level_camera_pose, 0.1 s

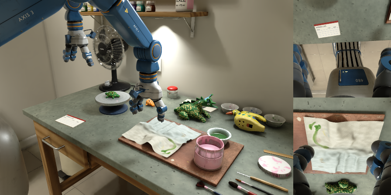R 3 344 727, 0 100 0, -76 0 65, 85, tips 0 -55 117, 15 53 118, -15 53 118. L -279 194 915, 0 100 0, 78 0 -63, 115, tips 0 72 116, 15 -71 117, -15 -71 117. Camera 491, 0 37 93, 100 1 0
R501586432500600500424500565085t500500500i500500500m500500500 L430548479500600500578500437115t500500500i500500500m500500500

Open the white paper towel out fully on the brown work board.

R501592432500600500424500565090t500497500i500502500m500502500
